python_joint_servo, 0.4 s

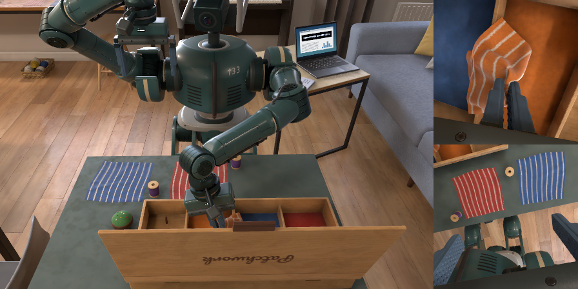R joints 144 38 -92 95 -41 115 -112, 312 -163 392, 0 0 -100, 0 -100 0, 110. L joints 104 -3 -108 56 -79 91 -124, 551 7 84, 7 24 -97, 0 -97 -24, 6. Torso joints 255. Base. Camera 1060 -9 746, -79 1 -62, 2 100 0
right.servo_j([2.518, 0.662, -1.598, 1.656, -0.721, 2.010, -1.955])
right.gripper.move(0.110)
left.servo_j([1.810, -0.053, -1.890, 0.980, -1.381, 1.595, -2.173])
left.gripper.move(0.006)
torso.move(0.255)
base.move(0.000, 0.000, 0.000)

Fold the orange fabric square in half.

left.servo_j([1.772, -0.100, -1.893, 0.930, -1.389, 1.569, -2.167])
